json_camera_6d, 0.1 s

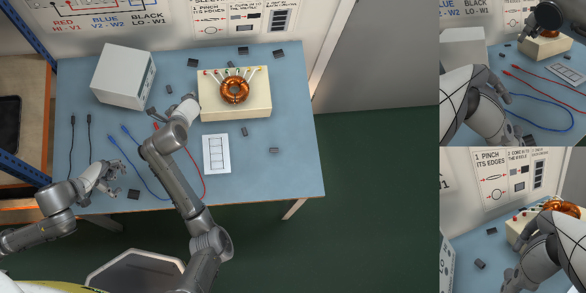R -137 -139 1376, -37 -18 91, 76 -62 19, 17, tips 16 28 122, 18 75 123, 7 47 80, -11 43 72. L -303 109 1326, 56 34 75, -19 94 -28, 23, tips 15 -23 123, 17 -78 123, 7 -47 80, -11 -43 72. Base. Camera 1382, -2 -30 -95
{"right": {"position": [-0.137, -0.139, 1.376], "rotation": [-0.531, -0.763, -0.368, 0.760, -0.621, 0.191], "gripper": 0.017, "thumb": [0.016, 0.028, 0.122], "index": [0.018, 0.075, 0.123], "middle": [0.007, 0.047, 0.080], "ring": [-0.011, 0.043, 0.072]}, "left": {"position": [-0.303, 0.109, 1.326], "rotation": [0.804, -0.017, -0.595, -0.191, 0.939, -0.285], "gripper": 0.023, "thumb": [0.015, -0.023, 0.123], "index": [0.017, -0.078, 0.123], "middle": [0.007, -0.047, 0.080], "ring": [-0.011, -0.043, 0.072]}, "base": [0.000, 0.000, 0.000]}

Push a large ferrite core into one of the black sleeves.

{"right": {"position": [-0.156, -0.170, 1.418], "rotation": [-0.406, -0.840, -0.360, 0.869, -0.476, 0.131], "gripper": 0.017, "thumb": [0.016, 0.027, 0.122], "index": [0.017, 0.074, 0.123], "middle": [0.007, 0.047, 0.079], "ring": [-0.010, 0.043, 0.072]}, "left": {"position": [-0.317, 0.119, 1.338], "rotation": [0.807, -0.017, -0.590, -0.194, 0.936, -0.293], "gripper": 0.024, "thumb": [0.015, -0.023, 0.123], "index": [0.017, -0.079, 0.123], "middle": [0.007, -0.047, 0.080], "ring": [-0.011, -0.043, 0.072]}, "base": [0.000, 0.000, 0.000]}
